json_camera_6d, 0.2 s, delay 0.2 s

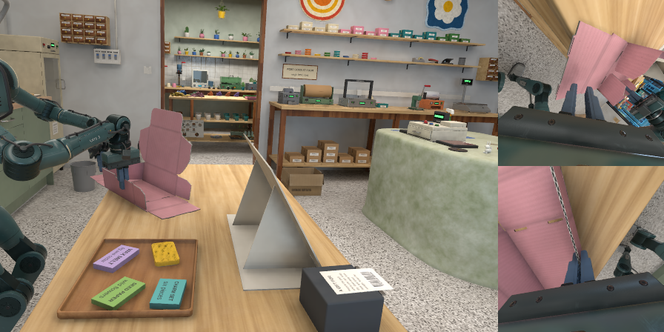R -422 64 1253, -2 94 34, -72 22 -65, 2. L -592 6 1509, 32 85 -41, 65 -51 -56, 16. Base. Camera 1244, 5 -97 -24
{"right": {"position": [-0.422, 0.064, 1.253], "rotation": [0.690, 0.261, -0.675, -0.723, 0.220, -0.655], "gripper": 0.002}, "left": {"position": [-0.592, 0.006, 1.509], "rotation": [0.691, 0.087, 0.717, 0.649, -0.512, -0.563], "gripper": 0.016}, "base": [0.000, 0.000, 0.000]}

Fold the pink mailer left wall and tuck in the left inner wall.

{"right": {"position": [-0.424, 0.074, 1.255], "rotation": [0.687, 0.266, -0.677, -0.726, 0.201, -0.658], "gripper": 0.000}, "left": {"position": [-0.638, 0.040, 1.566], "rotation": [0.663, 0.200, 0.721, 0.680, -0.565, -0.468], "gripper": 0.043}, "base": [0.000, 0.000, 0.000]}
